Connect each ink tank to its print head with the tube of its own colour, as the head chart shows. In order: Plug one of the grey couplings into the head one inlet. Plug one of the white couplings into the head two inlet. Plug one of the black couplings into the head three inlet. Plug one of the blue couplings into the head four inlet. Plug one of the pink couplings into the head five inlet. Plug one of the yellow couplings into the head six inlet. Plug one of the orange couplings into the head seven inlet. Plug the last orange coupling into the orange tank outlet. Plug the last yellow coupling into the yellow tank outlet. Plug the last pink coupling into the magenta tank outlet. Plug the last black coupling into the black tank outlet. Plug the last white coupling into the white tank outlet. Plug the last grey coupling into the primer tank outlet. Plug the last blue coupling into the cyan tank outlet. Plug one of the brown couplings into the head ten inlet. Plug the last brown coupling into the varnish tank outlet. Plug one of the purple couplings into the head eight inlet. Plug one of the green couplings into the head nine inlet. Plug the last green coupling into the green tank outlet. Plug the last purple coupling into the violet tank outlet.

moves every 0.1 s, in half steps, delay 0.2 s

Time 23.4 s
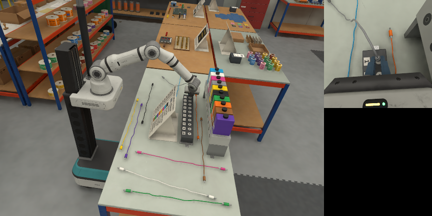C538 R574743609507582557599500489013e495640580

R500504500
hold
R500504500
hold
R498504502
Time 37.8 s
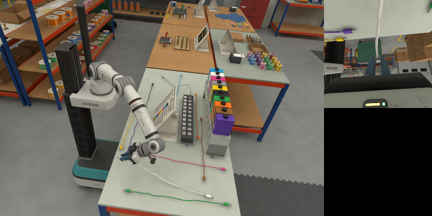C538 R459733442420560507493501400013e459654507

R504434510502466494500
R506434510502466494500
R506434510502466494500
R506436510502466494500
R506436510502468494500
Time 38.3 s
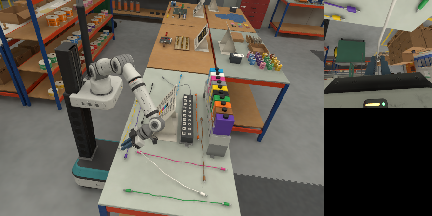C538 R460715445426565482525503403013e455629519

R508436510500468494500
R508434508500466494500
R506434510502466494500
R506436512502466494500
R506434512502466496500
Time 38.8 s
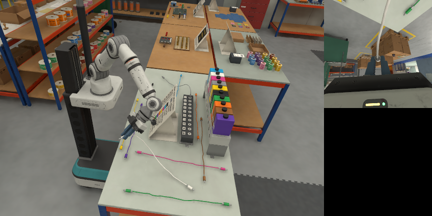C538 R462698447439569461554501416013e448610533

R506428512504468496500
R504422514506470496500
R502416516506472496500
R502412518506470496500
R502408518506470496500
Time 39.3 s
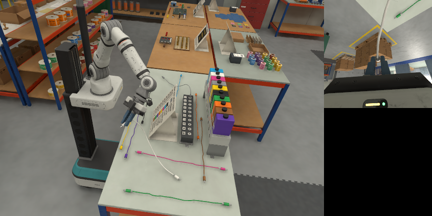C538 R464678451455573448577501436013e436597547

R504410518506470496500
R504410518508472496500
R504412518508472496500
R504412518506472496500
R504412518506472498500
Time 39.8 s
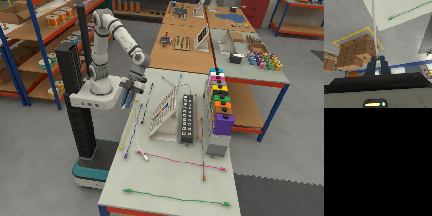C538 R465653456474578443592501460013e424588561

R502414520506472498500
R502420520506474496500
R502428518506476496500
R502448512504482498500
R502472506502490500500
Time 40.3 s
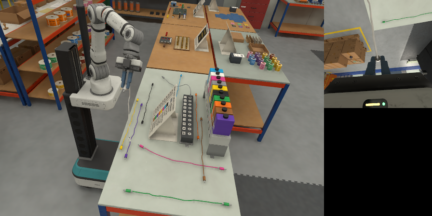C538 R466631461491581442599500484013e416585570

R500488502502496500500
hold
hold
hold
R502500500
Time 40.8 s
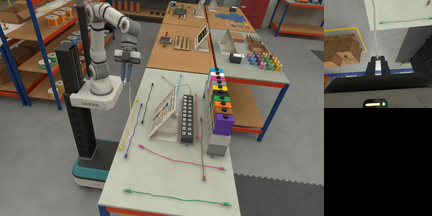C538 R466627462494582443599500489013e415585571

hold
hold
hold
hold
hold
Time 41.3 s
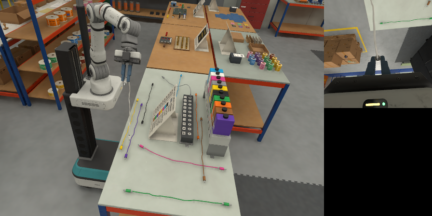C538 R466627462494582443599500489013e415585571

hold
hold
hold
hold
hold
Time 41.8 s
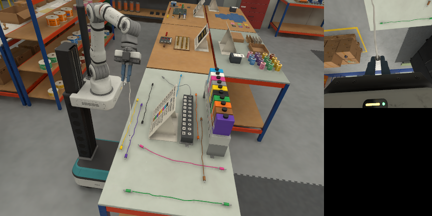C538 R466627462494582443599500489013e415585571

R500500502
R500500514
R502498530
R504498556500498500500
R507498578500496500500
R507498594502496500500
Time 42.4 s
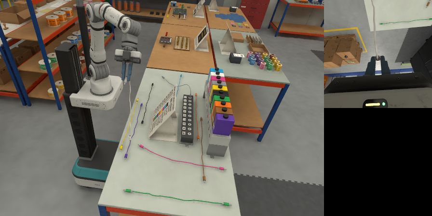C538 R467627467494582443599500489013e413584575

R507496602502496500500
R507498602502496500500
R509498602504496500500
R509500602504496500500
R507500602502496500500
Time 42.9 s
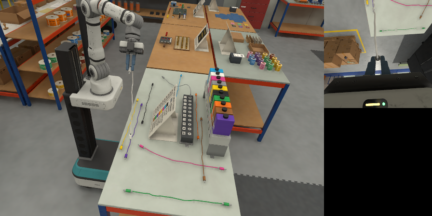C538 R469627493496582443600500493013e401583589

R507500602502496500500
R509498604504496500500
R511498604504494500500
R509498604
R507500604502496500500
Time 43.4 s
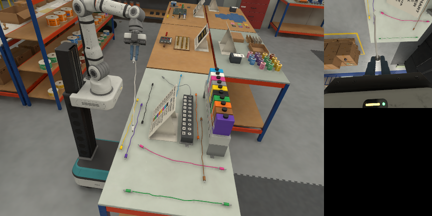C538 R472626520498583444600500497013e388585593

R509500602502496500500
R509500602504496502500
R509498604504496500500
R507498606504496500500
R507498606502496500500
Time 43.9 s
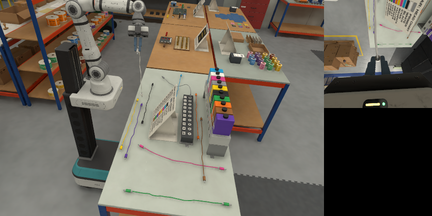C538 R474626548500583444600500501013e381586586

R511500604502496500500
R513500604504496502500
R513500604504494502500
R515500604504492502500
R521502604504488502500
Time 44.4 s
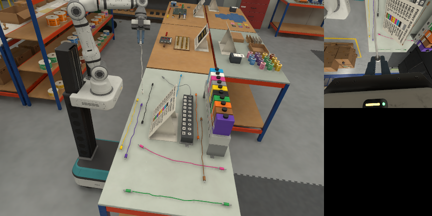C538 R477626576503583445600500505013e388585580

R527502604504486502500
R529502604504484502500
R529502604504484500500
R531502604504484500500
R531502604506484502500
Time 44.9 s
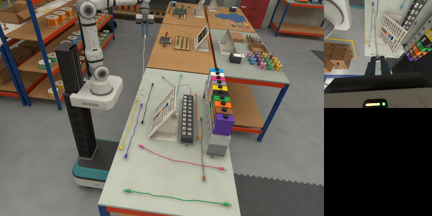C538 R483626604509585448598501517013e402583584

R529502604506482502500
R527502604504482502500
R527502606504484502500
R531504606504484502500
R531504604504482500500
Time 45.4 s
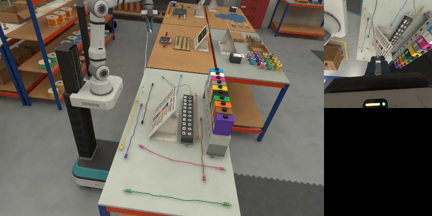C538 R491626631516586452595501532013e416585597

R529504604504482500500
R529504604504484502500
R529506604504484502500
R531510594504484500500
R531514578506484500500
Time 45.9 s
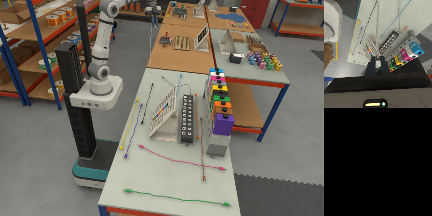C538 R499627659521588458589501546013e429591615

R532530546506488502500
R536550512506490504500
R540568478508492506500
R542576458510496506500
R544578450512500506500
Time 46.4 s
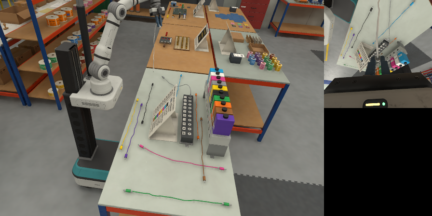C538 R508636672524590464582500557013e435595621

R546574450512502506500
R546572450514504508500
R546570448516504510500
R548570446516504510500
R548568448516506510500
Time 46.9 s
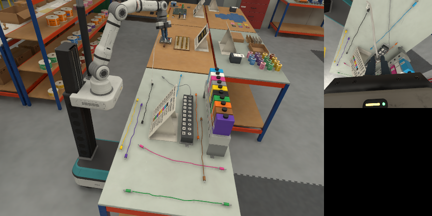C538 R520657658517595475583499555013e439594613

R548568448516506510500
R550568448516506510500
R552568446516506508500
R552566446516506508500
R548564446516506510500
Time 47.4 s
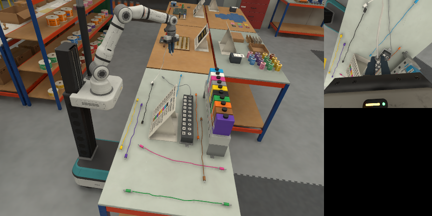C538 R533676644507599490586499551013e450597608

R546564448516510508500
R546564448520514506500
R542562450522518506500
R542560448524522506500
R544560448526526504500
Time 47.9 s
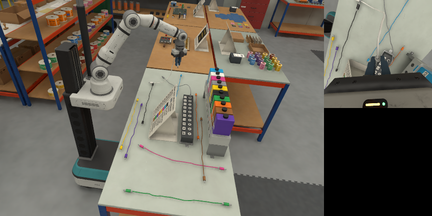C538 R546694629499600506591498542013e463604601

R544560448526526504500
R542560450526524504500
R544558452526524504500
R544558452524524506500
R544558450524526506500
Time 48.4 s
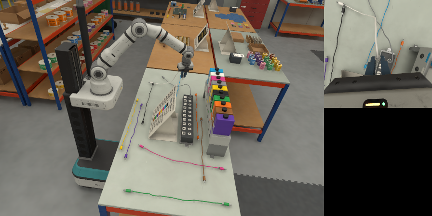C538 R557710615499595530598495519013e476614590

R546558450526526504500
R544558450526524504500
R540560454522522504500
R530564466516516502500
R518566478510512502500
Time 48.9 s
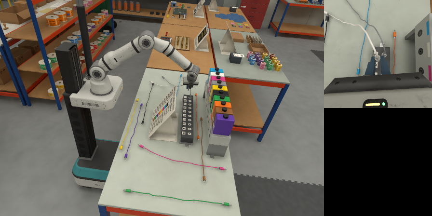C538 R569726602504586551600498496013e488629577

R508554488506506500500
R502536496
R500516500
hold
hold
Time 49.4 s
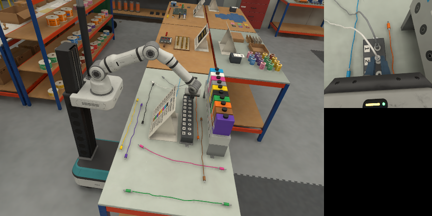C538 R572740597507582557599499488013e493638574

hold
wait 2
R498504500
R498506500
R498508498
R498506498
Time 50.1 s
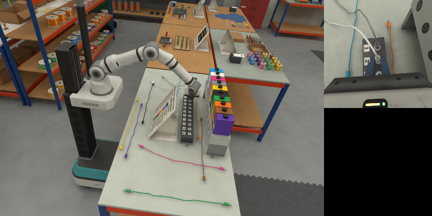C538 R572741597507582557599499488013e493638574

R500506500
R500504500
R500504500
R498504500
R498506500
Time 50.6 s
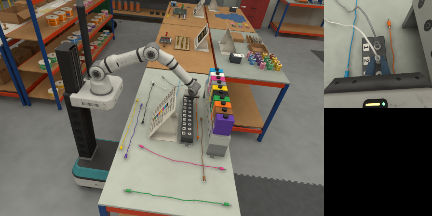C538 R572742597507582557599499488013e494639574

R500506500
R500506500
R500504500
R498506500
R498508500
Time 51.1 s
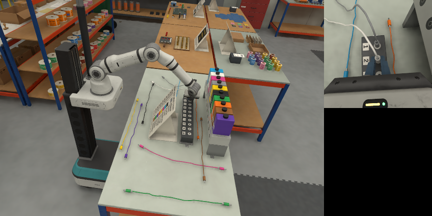C538 R572744597507582557599499488013e494640573

R498508500
R498508500
R498508500
R498510500
R498510500
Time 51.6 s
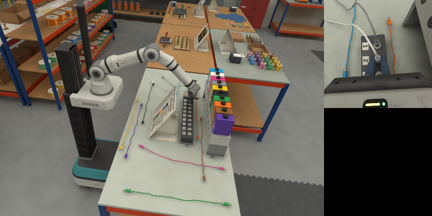C538 R572745597508582557599499488013e494641573

R500512500
R500514500498500502500
R500516500
hold
hold
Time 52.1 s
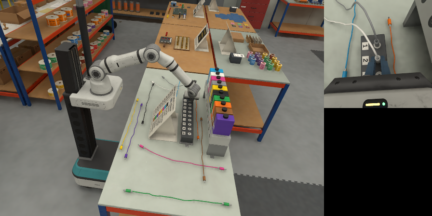C538 R572746597507581558599499488013e495642573

hold
R498504500
R498502500
R498498500
R498496500
hold
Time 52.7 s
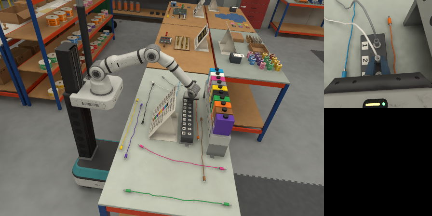C538 R572746597507582557599499488013e495642573

hold
R498496500500500500514
hold
hold
hold
hold
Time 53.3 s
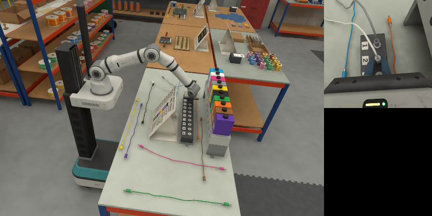C538 R572746597507582557599499488025e495641574

hold
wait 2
R500490496
R500476494
R498456494498500500500
R492442498494500502500
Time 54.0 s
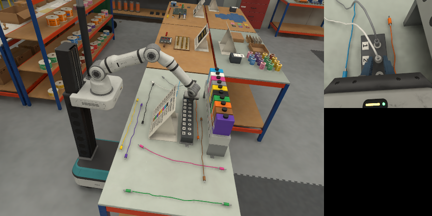C538 R572745597507582557599499488027e494640573

R486432506486500502500
R480428516480500502500
R474426530472500502500
R470428540466500504500
R464434540464500504500
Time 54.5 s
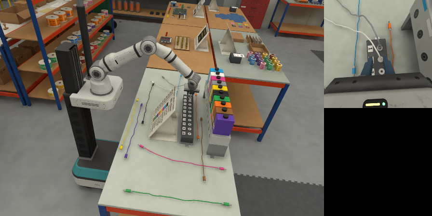C538 R569728598506588547599499488027e485625580

R456444534464500504500
R446458524466498504500
R434472516466498504500
R426486509466500504500
R418494503466500504500
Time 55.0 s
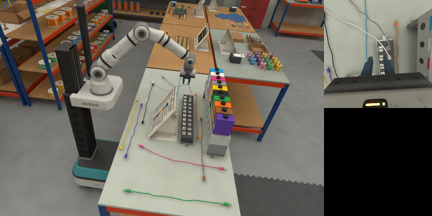C538 R557713607503599516599499489027e472610592

R414496501464500504500
R410494499464500504500
R410492499464500506500
R410492499464500506500
R414494499464500504500
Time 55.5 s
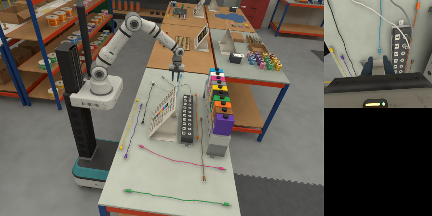C538 R534711608499599483599499489027e459600600

R418496495466500504500
R426502481470500504500
R434512464472500504500
R442520444476500504500
R448528430478500504500
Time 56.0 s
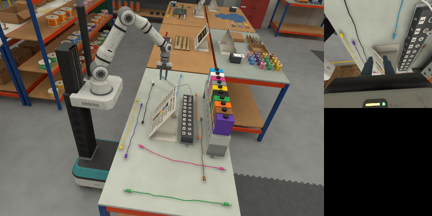C538 R512711605496589454599499489027e450597605

R451532420480502504500
R453532420480502502500
R455532422480500502500
R455532424480500502500
R457530424480500502500
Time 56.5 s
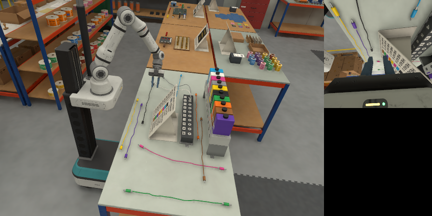C538 R498718586493578438599500488027e452597603

R457530424480500502500
R455532424480500502500
R455534424482500502500
R463538424484500502500
R471544426486500502500
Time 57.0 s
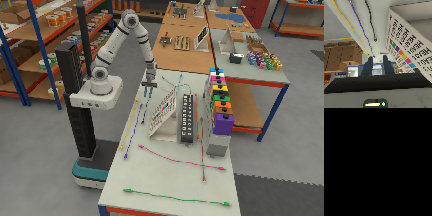C538 R486727565491565425599500489027e461602601

R484554432490500502500
R494560440494500500500
R502560448
R504554456
R504540468
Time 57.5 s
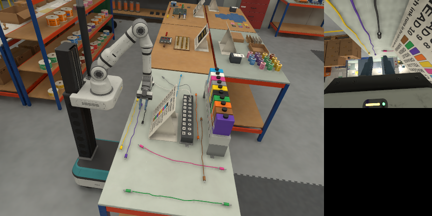C538 R481741547490558419599500488027e478616593

R504524480
R502510492
hold
hold
R502504500
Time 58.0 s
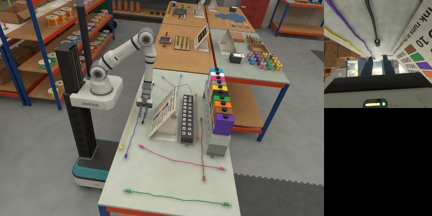C538 R482749541490558419599500488027e483622588

R502510500
R502518500498498500500
R502524498
R500528498
R500528498
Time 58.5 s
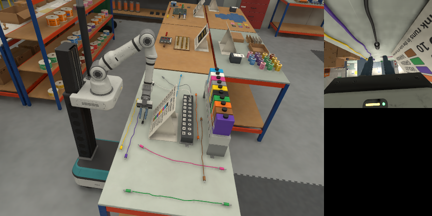C538 R482753541491557418599500489027e486626589

R500528500
R500526502
R502520502
R500514500
hold
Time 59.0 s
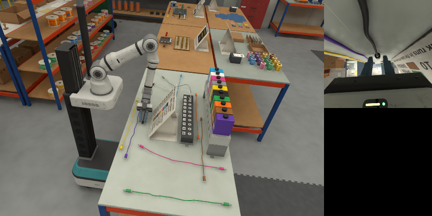C538 R482759540491557418599500489027e490632589

hold
hold
R500502500500500500473
hold
hold
hold
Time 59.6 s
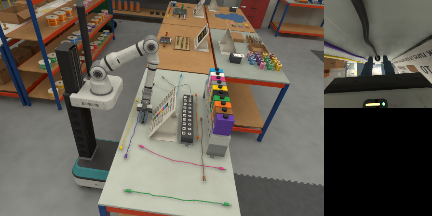C538 R482760541491557418599500489020e491634589

hold
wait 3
R500492498
R500480498
R498458498
R496438500
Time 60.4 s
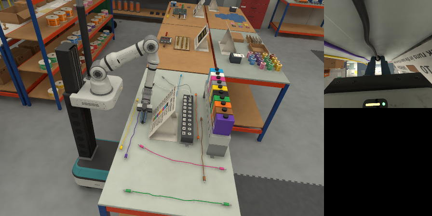C538 R482759541491557418599500489013e490632589

R496420500502502500500
R500412500504502500500
R502410500506500500500
R506410502506500500500
R508410502508500500500
